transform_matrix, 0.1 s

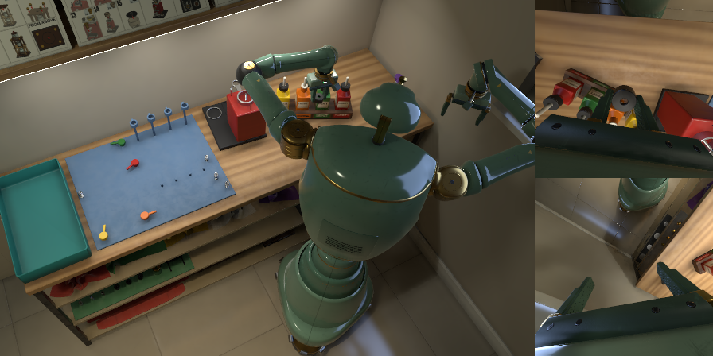R 398 -261 1185, 0 0 -100, 0 100 0, 110. L 438 249 1046, 0 1 -100, -59 81 1, 37. Base. Camera -893 65 2451, 53 15 -83, 32 -95 4
right matrix: -1.000 0.000 -0.001 0.398 0.000 1.000 -0.002 -0.261 0.001 -0.002 -1.000 1.185; gripper: 0.110
left matrix: -0.806 -0.592 -0.003 0.438 -0.592 0.806 0.006 0.249 -0.001 0.007 -1.000 1.046; gripper: 0.037
base: 0.000 0.000 0.000

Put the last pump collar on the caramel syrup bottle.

right matrix: -1.000 0.000 0.001 0.397 0.000 1.000 -0.002 -0.261 -0.001 -0.002 -1.000 1.186
left matrix: -0.806 -0.592 -0.002 0.437 -0.592 0.806 0.005 0.249 -0.002 0.005 -1.000 1.046; gripper: 0.027
base: 0.011 -0.010 0.000
